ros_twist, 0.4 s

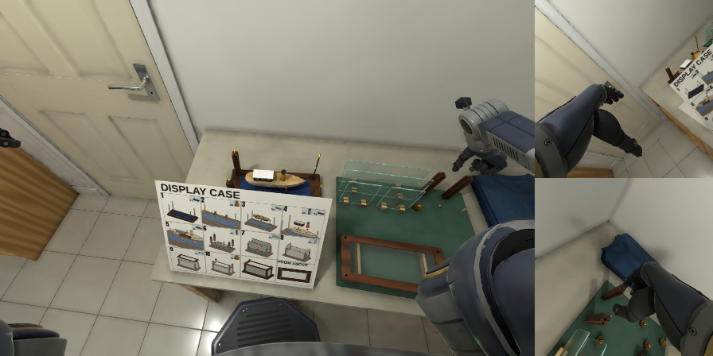R 421 -656 970, 0 0 -100, -15 -99 0, 20, tips 15 22 125, 15 71 125, 6 44 74, -10 40 66, -21 39 59. L 381 405 1232, 18 -11 -98, -85 49 -21, 96, tips 15 12 123, 21 -106 124, 4 -106 125, -13 -107 122, -28 -104 102. Base. Head -9 56. Camera 102 -11 1538, 54 -8 -83, -15 -99 0

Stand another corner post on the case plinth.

right_twist: {linear: {x: -0.039, y: -0.070, z: -0.020}, angular: {x: 0.00, y: 0.00, z: -0.33}}
right_gripper: {position: 0.020}
right_thumb: {thumb_x: 0.000, thumb_y: 0.000, thumb_z: 0.000}
right_index: {index_x: 0.000, index_y: 0.000, index_z: 0.000}
right_middle: {middle_x: 0.000, middle_y: 0.000, middle_z: 0.000}
right_ring: {ring_x: 0.000, ring_y: 0.000, ring_z: 0.000}
right_little: {little_x: 0.000, little_y: 0.000, little_z: 0.000}
left_twist: {linear: {x: 0.000, y: -0.001, z: 0.000}, angular: {x: 0.00, y: 0.00, z: 0.00}}
left_gripper: {position: 0.096}
left_thumb: {thumb_x: 0.000, thumb_y: 0.000, thumb_z: 0.000}
left_index: {index_x: 0.000, index_y: 0.000, index_z: 0.000}
left_middle: {middle_x: 0.000, middle_y: 0.000, middle_z: 0.000}
left_ring: {ring_x: 0.000, ring_y: 0.000, ring_z: 0.000}
left_little: {little_x: 0.000, little_y: 0.000, little_z: 0.000}
cmd_vel: {linear: {x: 0.000, y: 0.000}, angular: {z: 0.000}}
head: {pan: 0.00, tilt: 0.00}
